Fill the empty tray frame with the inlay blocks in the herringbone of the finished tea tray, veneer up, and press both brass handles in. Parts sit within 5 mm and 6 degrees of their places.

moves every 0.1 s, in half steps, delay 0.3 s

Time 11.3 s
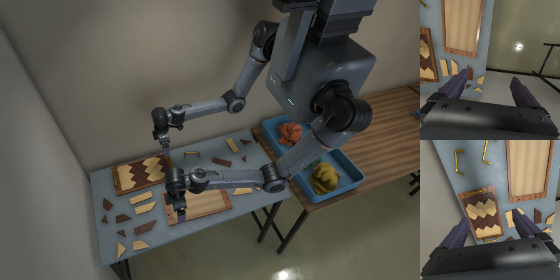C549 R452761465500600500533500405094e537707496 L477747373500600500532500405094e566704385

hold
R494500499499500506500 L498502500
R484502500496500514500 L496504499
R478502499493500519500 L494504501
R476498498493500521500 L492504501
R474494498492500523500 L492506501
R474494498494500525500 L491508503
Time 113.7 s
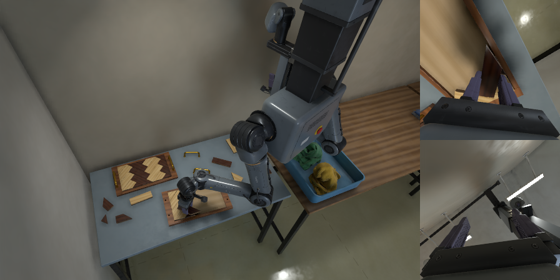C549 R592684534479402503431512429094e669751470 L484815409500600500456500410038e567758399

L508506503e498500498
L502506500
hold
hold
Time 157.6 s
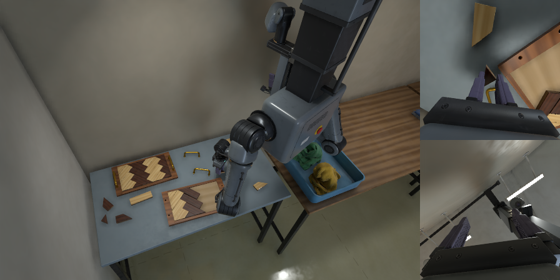C549 R591684534479402503431512429094e669751470 L524815467500600501452501412026e529758386

L456500469498466502500
L456500469500466500500
L454500469500464500500e535500497
L455500467500464500500
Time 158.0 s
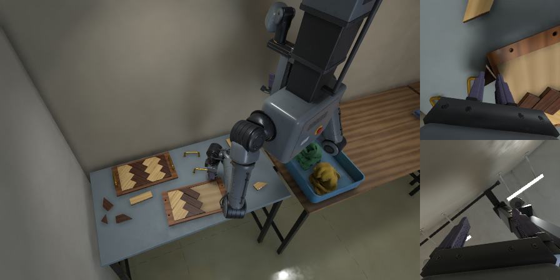C549 R591684534479402503431512429094e669751470 L514816460500600500478500402026e535757382

L453500466500466502500
L452500468500466502500
L454500471500466500500e521504511
L458502473500468500500
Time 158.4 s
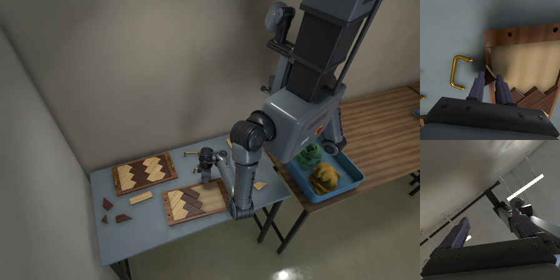C549 R592684534479402503431512429094e669751470 L504815452500600501506501400026e542757382

L463502476498480500500
L467500479
L473500482500500502500
L484504485
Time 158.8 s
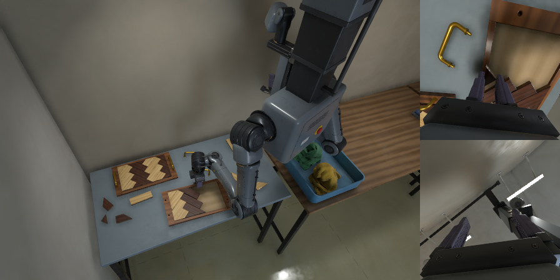C549 R592684534479402503431512429094e669751470 L494816446500600500530500404026e546758384

L493506491
L498506498
L498504500
L500502500
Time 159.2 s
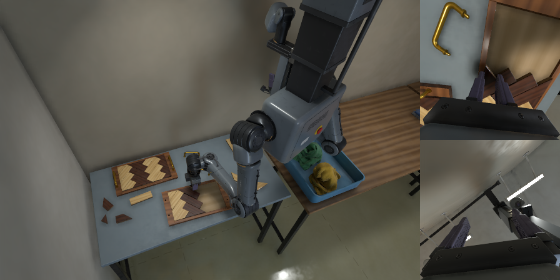C549 R592684534479402503431512429094e669751470 L489816442500600500531500405026e547758387

hold
hold
hold
hold
hold
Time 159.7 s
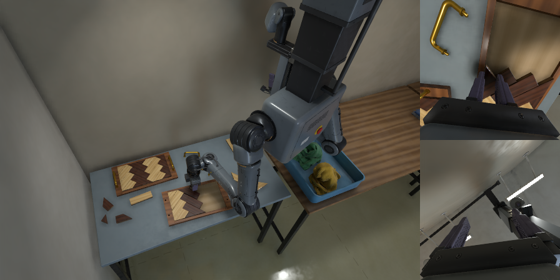C549 R591684534479402503431512429094e669751470 L489817442499600500530500405026e549759388

L500502498
hold
L500504498
L500506498
L500508500
L500508502
L500506500
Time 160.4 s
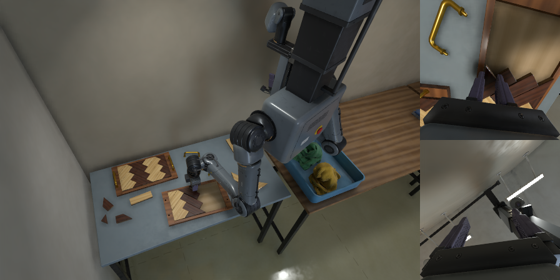C549 R591684534479402503431512429094e669751470 L489818442499600500530500405026e549759388

L500506498
L500506500
L502504502
L500502502
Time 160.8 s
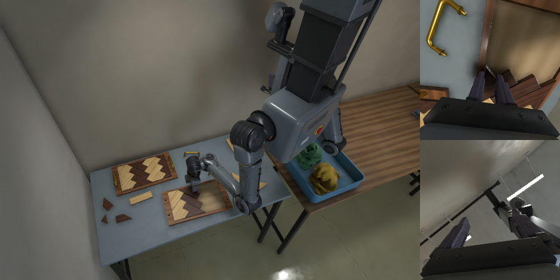C549 R591684534479402503431512429094e669751470 L489819442499600500530500405026e551759391

hold
L496500499
hold
L496500499
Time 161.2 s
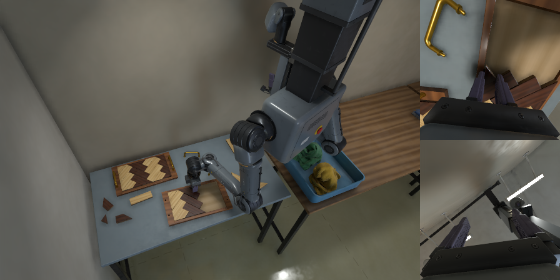C549 R591684534479402503431512429094e669751470 L489820442499600500530500405026e552759392

L496498501
L496498501
L496500501
hold
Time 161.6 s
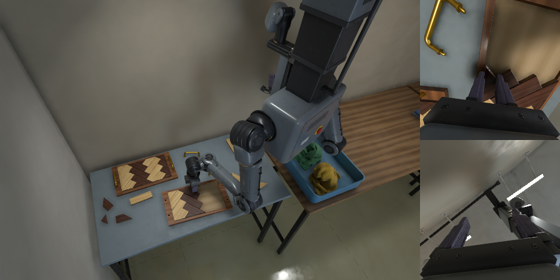C549 R591684534479402503431512429094e669751470 L488820442499600500530500405026e552759392

hold
hold
hold
hold
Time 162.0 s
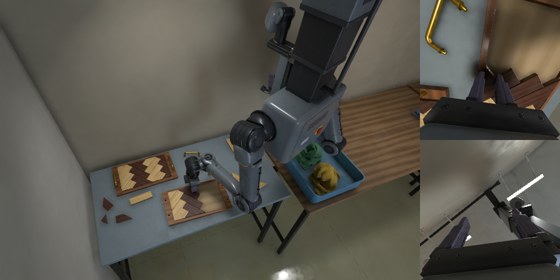C549 R591684534479402503431512429094e669751470 L488820442499600500530500405026e552760393

hold
hold
L500500500500500500526
hold
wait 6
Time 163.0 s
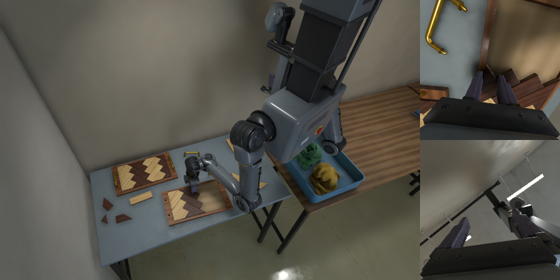C549 R591684534479402503431512429094e669751470 L488820442499600500530500405040e552760393

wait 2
L500496500
L502490500
L508482501
L517478507
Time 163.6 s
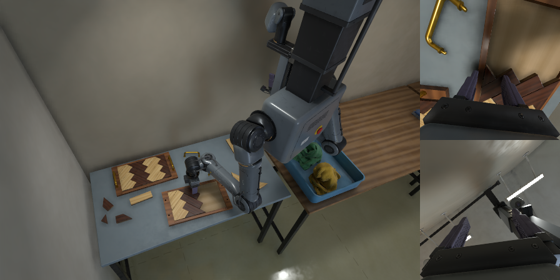C549 R591684534479402503431512429094e669751470 L488820442499600500530500405052e552760393

L548486520500496500500
L576494532500492500500
L591500537500490498500e496486463
L592502533500490498500
